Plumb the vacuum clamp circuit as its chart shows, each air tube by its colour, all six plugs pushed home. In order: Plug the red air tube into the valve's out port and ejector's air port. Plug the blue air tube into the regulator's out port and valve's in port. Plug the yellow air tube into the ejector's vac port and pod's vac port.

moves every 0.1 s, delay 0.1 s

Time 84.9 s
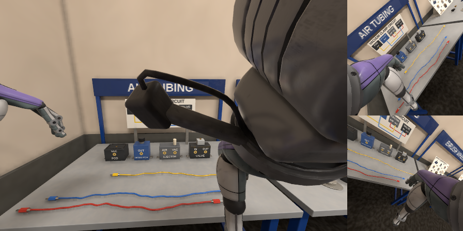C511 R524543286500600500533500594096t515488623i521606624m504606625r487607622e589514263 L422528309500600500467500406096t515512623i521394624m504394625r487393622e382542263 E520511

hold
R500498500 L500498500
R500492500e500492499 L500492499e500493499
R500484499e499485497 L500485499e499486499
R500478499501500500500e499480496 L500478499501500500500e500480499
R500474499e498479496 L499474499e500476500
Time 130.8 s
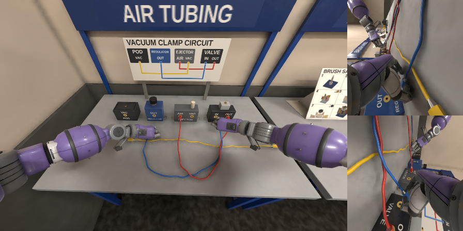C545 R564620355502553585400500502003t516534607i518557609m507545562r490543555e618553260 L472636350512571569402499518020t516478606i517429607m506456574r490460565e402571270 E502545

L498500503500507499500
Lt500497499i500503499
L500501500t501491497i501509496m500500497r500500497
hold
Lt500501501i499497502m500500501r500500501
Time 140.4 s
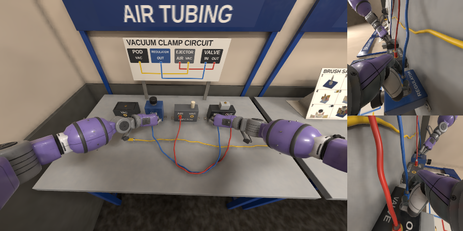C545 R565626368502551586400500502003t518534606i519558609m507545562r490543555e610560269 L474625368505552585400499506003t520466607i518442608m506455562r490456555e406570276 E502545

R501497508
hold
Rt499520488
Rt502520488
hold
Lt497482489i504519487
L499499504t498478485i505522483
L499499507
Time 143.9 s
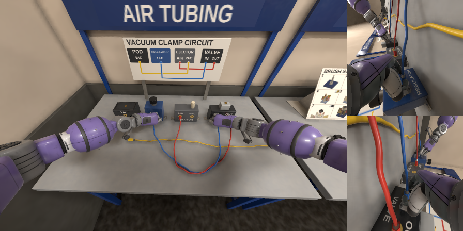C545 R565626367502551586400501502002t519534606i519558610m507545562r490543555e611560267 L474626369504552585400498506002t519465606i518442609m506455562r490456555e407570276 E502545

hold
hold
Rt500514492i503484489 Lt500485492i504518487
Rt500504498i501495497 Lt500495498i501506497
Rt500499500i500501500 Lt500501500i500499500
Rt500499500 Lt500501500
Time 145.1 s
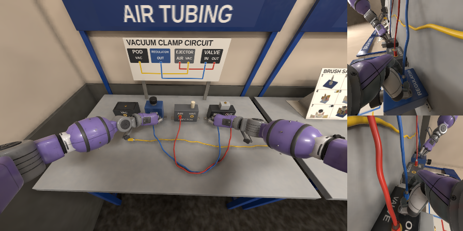C545 R565625367502551586400501502017t518524607i517569609m507544566r490542559e611560268 L474625370504552585400499506017t518476607i517432608m506456567r490457559e407570277 E502545

Ri500500499m500500506r500499505 Lt499499499m500500505r500501505
Rm500499505r500499505 Lr500502504
R500499499 L500499499
R500496496 L499496496m500500501
R501491492500501501500m500500501 L498492492r500500501
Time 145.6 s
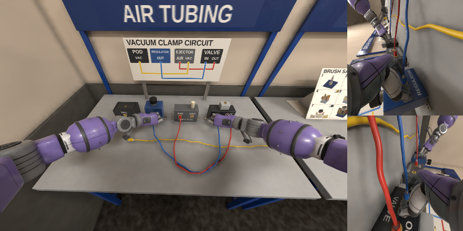C545 R565625367502551586400501502018t517524606i517570608m507543574r490540566e611560267 L474625369504552585400499506018t517476606i517430608m506456574r490460565e407570276 E502545

R500485486 L499486486
R501481480 L500482480
R504479476499503500500 L498481476500497500500
R507482475499507501500 L496482476499494499500
R513488479499510502500 L493487481499490499500
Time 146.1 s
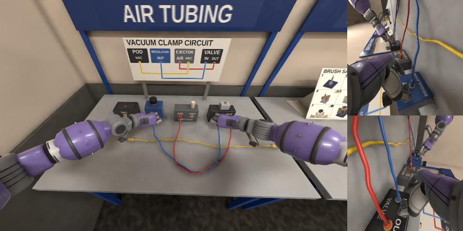C545 R566617358505552586400500505018t517524606i517570608m507543574r490540566e618555260 L474618360503552585400499504018t517476606i517430608m506457574r490460566e402574267 E502545

R519494484498514502500 L492493487499486499500
R522498488498516502500 L491498491498483498500
R524499490498517502500 L490499493498482498500
R525499491498518502500 L490500494499481498500
R526499491498519502500 L490500494499481498500
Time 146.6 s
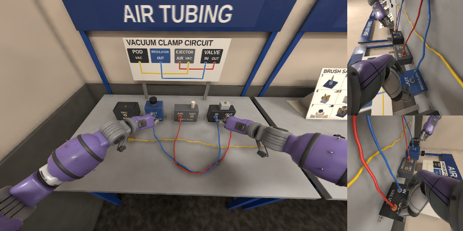C545 R579614348527556578406497535018t517524606i517570608m507543574r490540566e623557243 L467614352479556580403502474018t517476606i517430608m506457574r490460566e408590251 E502545

R525500491498519502500 L491500493498481498500
R525500491498519502500 L491500493498481498500
R525500491498518502500 L492500493498482498500
R524501490498518502500 L492500493498482498500
R524501490498519502500 L492501493498482498500
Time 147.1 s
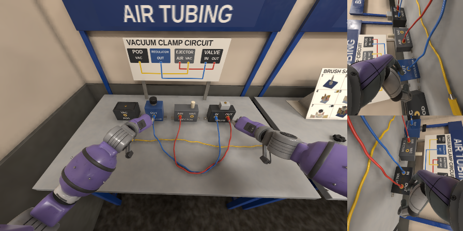C545 R592614343548560564422495563018t517524606i517570608m507543574r490540566e624558238 L461614349458560568417505445018t517476606i517430608m506457574r490460566e418599245 E502545

R525500490498519502500 L492501493497481498500
R526500491498518502500 L492500494497482499500
R526501491498518502500 L492501494498482499500
R526501491498519502500 L491502494498482498500
R527503491498519502500 L491504493498482498500
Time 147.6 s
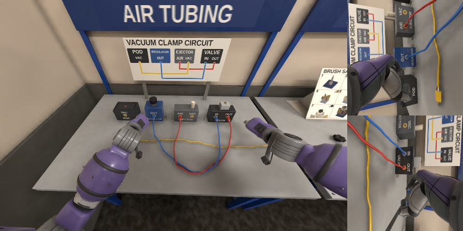C545 R608615336565565539452495588018t517524606i517570608m507543574r490540566e625557236 L454615343438565545444504417018t517476606i517430608m506457574r490460566e435607242 E502545

R527509490497518502500 L491508493498482499500
R528513489497518502500 L490513492497482499500e513502502
R530517488498518502500 L489517492497482498500e501499505
R530519488498517502500 L488520492498483498500e501500504
R528519489498516502500 L488520492498484498500e506501502
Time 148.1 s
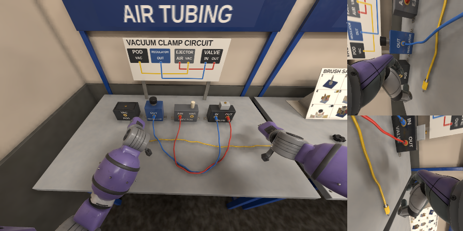C545 R625622329571569512485498599018t517524606i517570608m507543574r490540566e624560236 L448622338430569519476502403018t517476606i517430608m506457574r490460566e441608243 E502545

R524516491498514502500 L490516493498486498500e504500503
R517511494499510501500 L494511496499491499500e499498505
R510507496499506500500 L496507498499495500500e496499504
R504503498 L498503499500497500500e498499503
hold
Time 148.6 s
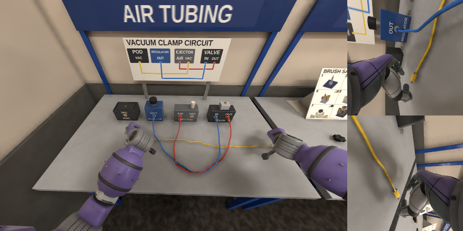C545 R634628325570571496504501600018t517524606i517570608m507543574r490540566e623563237 L444628335429571504494500400018t517476606i517430608m506457574r490460566e441607244 E502545

R500500500
hold
R500501501 L500501501
R501506503 L500506502499501500500
R502511505501500500500 L500512504
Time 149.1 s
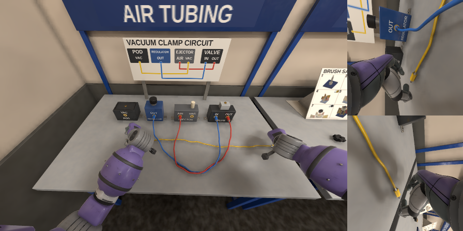C545 R635629325570571496505501600018t517524606i517570608m507543574r490540566e622564238 L443629335429571503495500400018t517476606i517430608m506457574r490460566e441607245 E502545

R502514504 L500515503
R501515502 L501515502
R501513500500500499500 L501512500
R500509500 L500508500
R500505500 L499504500
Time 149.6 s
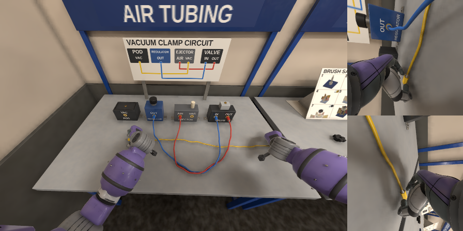C545 R636635327571571496505500600018t517524606i517570608m507543574r490540566e620568239 L444636336429571503495499400018t517476606i517430608m506457574r490460566e442608244 E502545

hold
L500502499
hold
Rt500503500i500497500 Lt500497501i500504500
Rt501505500i501495500 Lt501495501i501505500
Lt501496500i501505500
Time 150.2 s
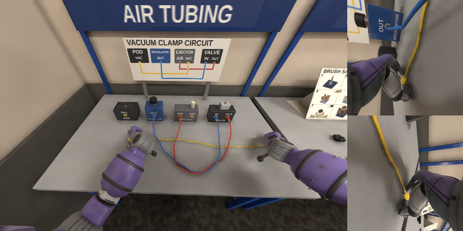C545 R636636327571571497505500600016t517526606i517568608m507543574r490540566e619569239 L444636336429571504495500400016t517475606i517431608m506457574r490460566e442608244 E502545

Ri501495500 Lt501497500i501505500
Ri500495500 Li501505500
Rt500502500i500495500 Lt501498500i501505500
Rt500503500i500495500 Lt501498500i501505500
Rt500503500i500495500 Lt500497500i500505500
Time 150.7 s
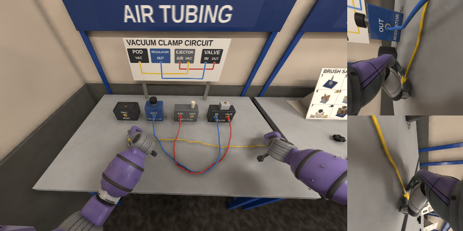C545 R636636327571571497505500600007t517531606i518561607m507543574r490540566e619569239 L444636336429571504495500400008t517470606i518438608m506457574r490460566e442608244 E502545

Rt500503500i500495500 Lt500497500i500505500
Ri500497499 Li500500501
Rt501508496i501492495m500500497r500500497 Lt501495497i501505497m500500499r500500499
Rt502514492i503487491 Lt502489494i502511494m500500497r500500497
Rt502515492i503486491m500500497r500500497 Lt502485492i503515491
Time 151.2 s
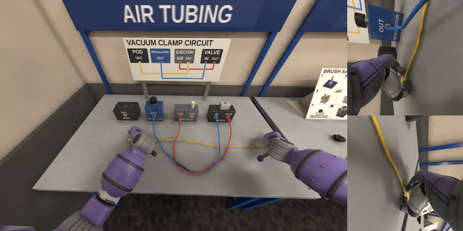C545 R636636327571571497505500600004t517533606i518559607m507543573r490540564e619569239 L444636336429571504495500400004t517467606i518440607m506457574r490460565e442608244 E502545

Rt502516492i503484492m500500497r500500497 Lt502486493m500500497r500500497
Rm500500497r500500497 Lt502485492i503516491m500500497r500500497
Ri503484491m500500497r500500497 Li502516492m500500497r500500497
Rm500500497r500501497 Lm500500497r500500497
hold
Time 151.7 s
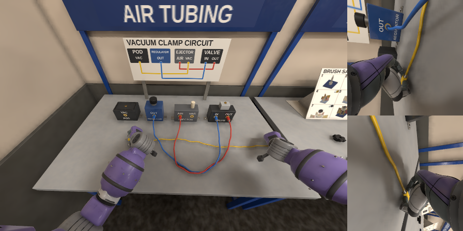C545 R636636327571571497505500600002t517534606i518558607m507544567r490541559e619569239 L444636336429571504495500400002t518466606i519442607m506457568r490460560e442608244 E502545

Ri503485491m500500497r500501498 Lt502485492m500500497r500499497
hold
Rm500501498r500501498 Li503515491m500500497
L499502500m500499498r500499499
hold
